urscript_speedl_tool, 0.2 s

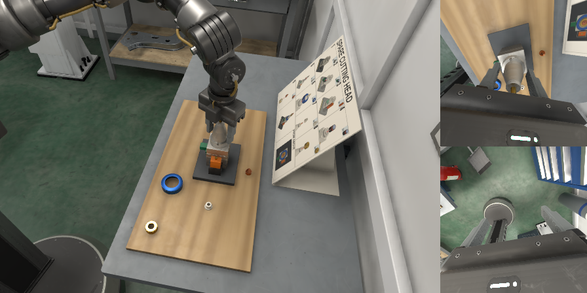R -354 412 -127, 0 100 0, -35 0 -94, 110. L 27 580 557, 0 100 0, 80 0 -60, 55. Camera 719, 3 75 66, 100 -5 0

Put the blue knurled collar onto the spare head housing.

speedl(in_tool([0.000, 0.000, 0.000, 0.00, 0.00, 0.00]), a=5) # right
rq_move(0) # right
speedl(in_tool([-0.005, -0.005, -0.039, 0.00, 0.00, 0.00]), a=5) # left
rq_move(126) # left
